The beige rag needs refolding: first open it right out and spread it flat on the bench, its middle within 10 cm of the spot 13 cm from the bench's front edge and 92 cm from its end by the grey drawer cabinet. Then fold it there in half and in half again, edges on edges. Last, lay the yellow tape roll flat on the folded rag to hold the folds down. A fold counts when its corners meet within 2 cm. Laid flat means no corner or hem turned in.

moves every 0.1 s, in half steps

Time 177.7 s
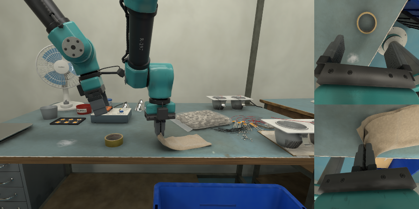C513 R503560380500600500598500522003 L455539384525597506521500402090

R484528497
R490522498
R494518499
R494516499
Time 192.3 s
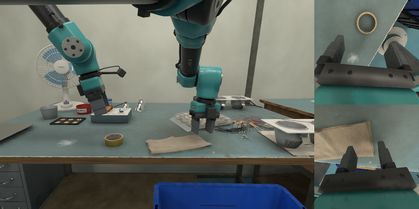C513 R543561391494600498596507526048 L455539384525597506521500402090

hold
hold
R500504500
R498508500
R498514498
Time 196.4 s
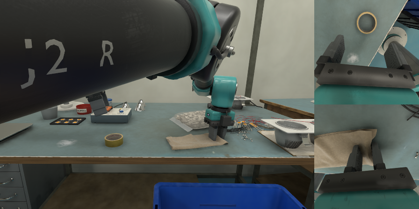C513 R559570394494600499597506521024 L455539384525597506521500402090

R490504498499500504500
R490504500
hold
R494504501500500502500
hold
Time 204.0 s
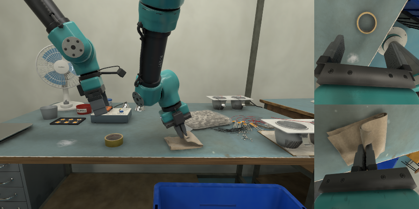C513 R524562386536593508591463520004 L455539384525597506521500402090

R496502499
R492502498500500498500
R491502496500500498500
R487504495501500496500
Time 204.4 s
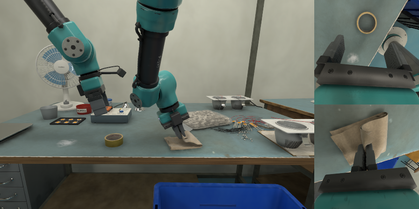C513 R523563386538592508590461520004 L455539384525597506521500402090

R487506495501500496500
R486506497503500496500
R488506498503500496500
R488506498501500496500
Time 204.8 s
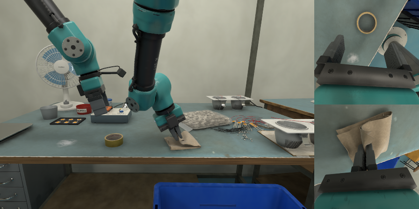C513 R520564385541591509589458519004 L455539384525597506521500402090

R488508498501500496500
R488508498501500494500
R490508498
R494508499500500498500
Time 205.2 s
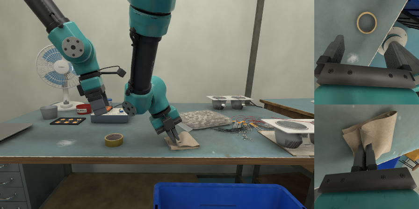C513 R518566384544589510587455519004 L455539384525597506521500402090

R498506500500500498500
hold
hold
hold
R498500500499500506505
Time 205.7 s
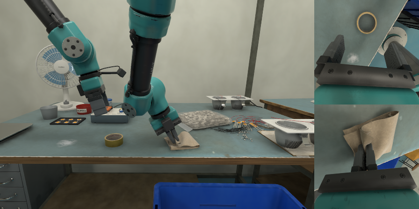C513 R517566384544589510587455519004 L455539384525597506521500402090

R496500499498500512508
R494498499494500519500
R494498499493500525506
R492498498495500525500
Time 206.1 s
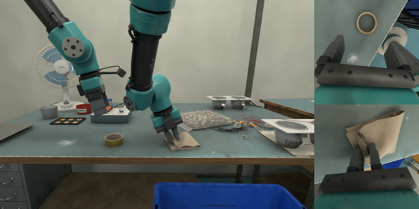C513 R516566384532595507592467520018 L455539384525597506521500402090

R490500498495500527507
R488500498495500525500
R488500498495500524506
R486500497494500519500
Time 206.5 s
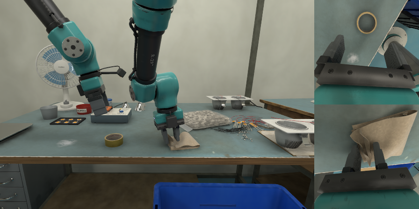C513 R514566384513599503597486521032 L455539384525597506521500402090

R486500497495500513504
R488502498498500510500
R490502498499500506500
R492502498
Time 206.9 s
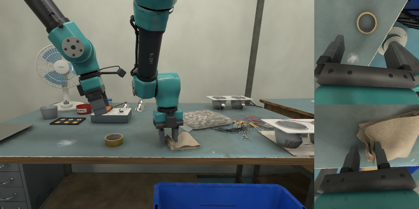C513 R511567383505600501598494521036 L455539384525597506521500402090

hold
hold
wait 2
R500496500
R500494498
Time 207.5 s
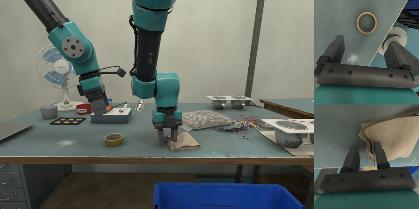C513 R511566383505600501598494521036 L455539384525597506521500402090

R500490498
R502488498
R504486499
R507488497499500504500
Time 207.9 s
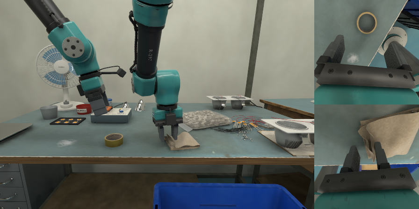C513 R511564383505600501597494522036 L455539384525597506521500402090

R509488496499500506492
R519490496499500506500
R528492493498500508489
R532496492498500510500
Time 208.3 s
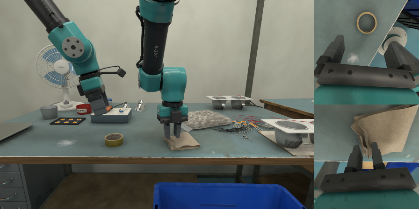C513 R514562382501600500598499521023 L455539384525597506521500402090

R532500492498500512500
R531504490498500512500
R528508491498500510494
R522510494496500507500
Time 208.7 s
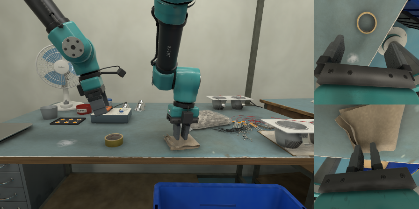C513 R522562380492600499597508521016 L455539384525597506521500402090

R513512496497500505500
R505512497
R500514498
R500516500
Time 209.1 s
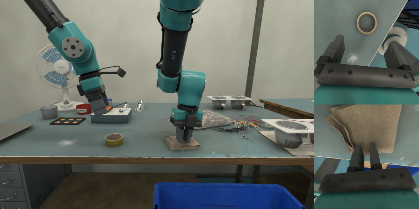C513 R523565379490599497597511521016 L455539384525597506521500402090

R500516500
R500516502
R500512502
R500508500
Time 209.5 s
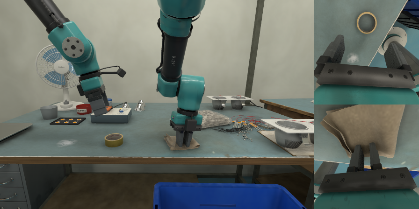C513 R523568379490599497597511521016 L455539384525597506521500402090

R500504500500500500505
R498502500500500498500
R494502499501500496507
R492502498501500496500
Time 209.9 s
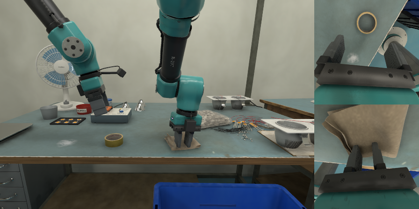C513 R523569379491600498597509521027 L455539384525597506521500402090

R493504496501500496506
R493504496501500494500
R494502499501500494506
R492502498501500496500
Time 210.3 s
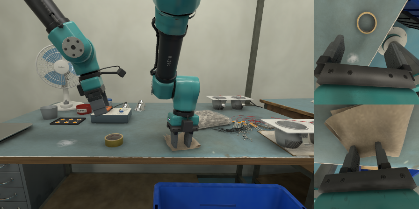C513 R521569379495600499598505521039 L455539384525597506521500402090

R495504497501500496505
R495504497
R494504499501500496506
R492504498
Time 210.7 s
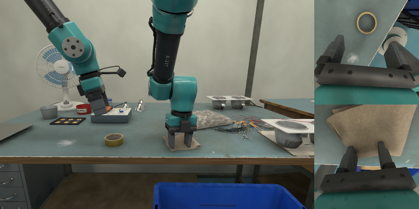C513 R520569378498600500598502521049 L455539384525597506521500402090

R492504498500500498500
hold
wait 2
R500502500
R500500500
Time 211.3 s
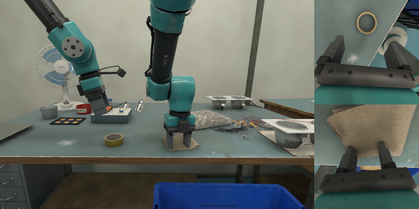C513 R520569378499600500598501521049 L455539384525597506521500402090

R500498500
R500494500
R500490502
R499488504500500500490
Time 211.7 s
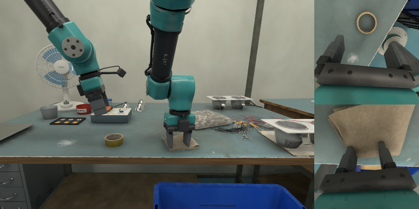C513 R519568378499600500598501521049 L455539384525597506521500402090

R500488508
R502490513500500502490
R504492521499500504490
R506492530499500504484
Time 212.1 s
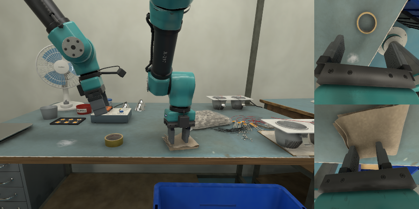C513 R520565381498600499598502521039 L455539384525597506521500402090

R505496536499500506500
R501500535498500508500
R499502535498500508500
R498504532498500508493
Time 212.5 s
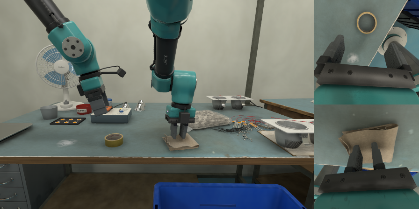C513 R520565389492600498597508521023 L455539384525597506521500402090

R498506522
R500506508500500502500
R500510502500500502500
R500512500
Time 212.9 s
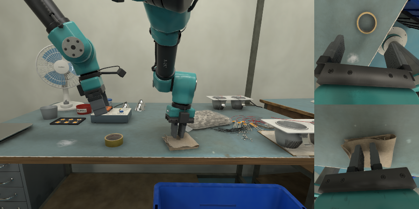C513 R520567392490599498597511521016 L455539384525597506521500402090

R500512500
R500510500
R500506500
R500504498500500500505
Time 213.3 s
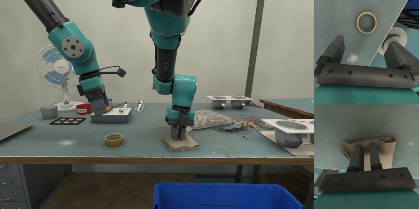C513 R520568392490599498597511521017 L455539384525597506521500402090

R498504498500500498500
R494504499501500496506
R492504498501500496500
R492504498501500496506
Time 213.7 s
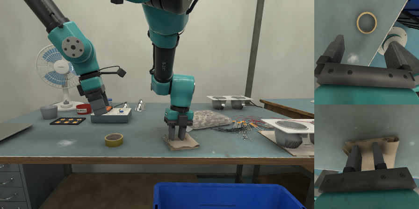C513 R519569392492600498597509521027 L455539384525597506521500402090

R492504498501500494500
R492504498501500494506
R492504498501500496500
R492504498501500496505
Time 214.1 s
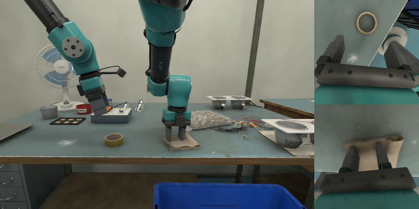C513 R518569391496600500598504521039 L455539384525597506521500402090

R492504498499500496500
R493504496499500496505
R493504496
R494504499500500498500
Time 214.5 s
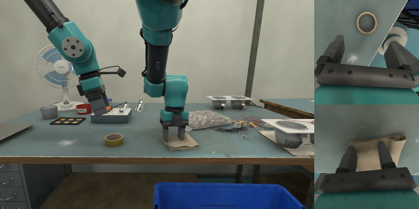C513 R516569391499600500598501521049 L455539384525597506521500402090

hold
R498504500
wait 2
R502504500
R504504501
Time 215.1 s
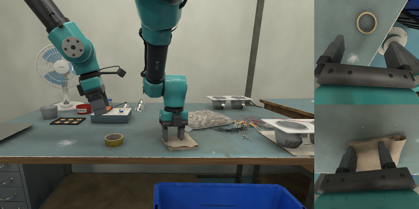C513 R516569391500600500598500521049 L455539384525597506521500402090

R506504501
R510506502
R512506502
R510504502
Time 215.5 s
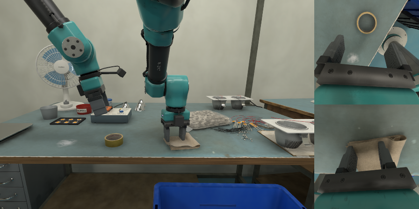C513 R518569391499600500598501521048 L455539384525597506521500402090

R508504500
hold
hold
R500504500
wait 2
R502504500
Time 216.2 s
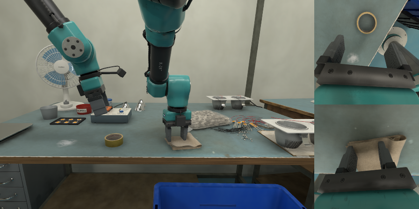C513 R519569392499600500598501521049 L455539384525597506521500402090

R506504501
R510504502
R512504502
R514504503
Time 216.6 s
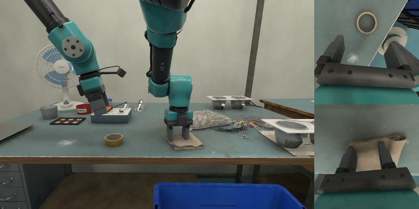C513 R521569392499600500598501521049 L455539384525597506521500402090

R514506503
R514506503
R514504501
R512504500
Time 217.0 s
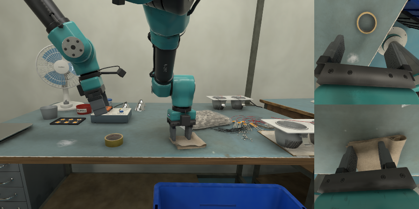C513 R524569393499600500598501521049 L455539384525597506521500402090

hold
R502504500
R502504500
hold
hold
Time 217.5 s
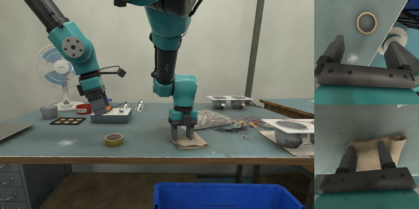C513 R525569393499600500598501522049 L455539384525597506521500402090

R500502500
R500500500
R500492500
R500484500
R498478500
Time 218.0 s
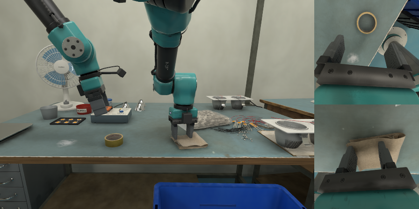C513 R525566393499600500598501521049 L455539384525597506521500402090

R500474498500500498500
R508470491
R516466483
R524464474
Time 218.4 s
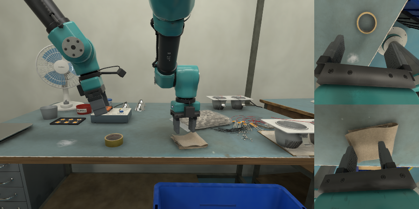C513 R527560390500600500598500521049 L455539384525597506521500402090

R527466467
R532468462
R532470462
R532474464
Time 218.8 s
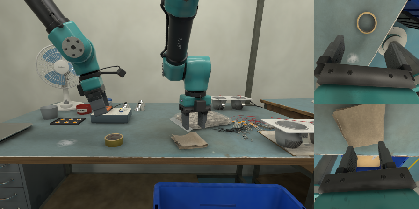C513 R534553382500600500598500521049 L455539384525597506521500402090

R529480467
R521486476
R513492486
hold
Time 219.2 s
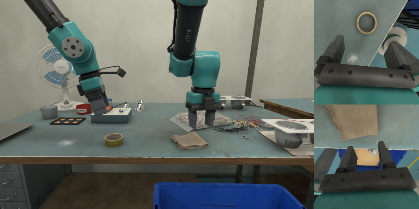C513 R538550378500600500598500521049 L455539384525597506521500402090

R502500498
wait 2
R503500496 L502502500500500502500
R505498493500500500503 L504506501
R508496489 L506514501499500504500
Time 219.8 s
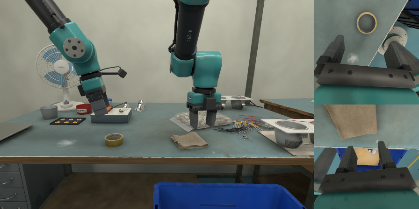C513 R539550377500600500598500521049 L455539384525597506521500402090

R513494484500500500508 L508520502499500506500
R519492477 L512526500498500508500
R522490474500500500504 L512530500498500510500
R524490472 L514534503498500510500
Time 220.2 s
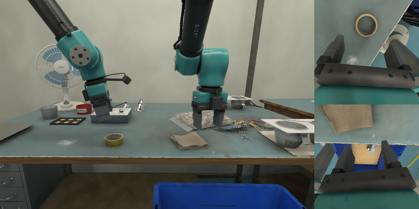C513 R542548372500600500598500522061 L458545385519598504521500402090

R526490471500500500506 L514536503498500510500
R527490469 L512534502498498512500
R527490469500500500505 L512534502498500512500
R527488469 L510534502498500512500
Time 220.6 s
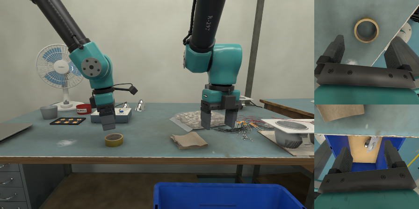C513 R548546365500600500598500522072 L460552385511599502521500402090

R527488469500500500505 L507532504498500510500
R527488469 L506530501499500506500
R527488469500500500505 L504530501499500504500
R527490469 L504526503
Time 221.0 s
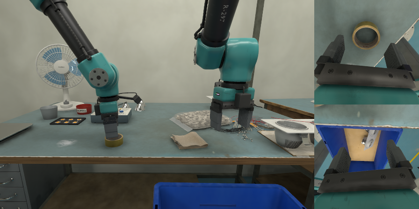C513 R553544359500600500598500522081 L462558385506600501521500402090

R527490469500500500504 L502528502
R524490470 L502526500
R524490474 L502526498
R521490478 L502520498
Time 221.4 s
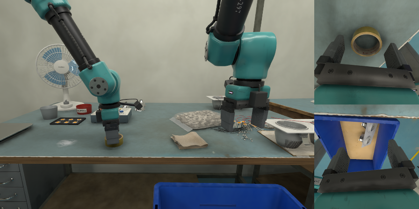C513 R560541352500600501598500522086 L462565386505600501521500402090

R514494482498500500504 L500514500
R511496488 L500510500
R505498493 L500506500
L500504500
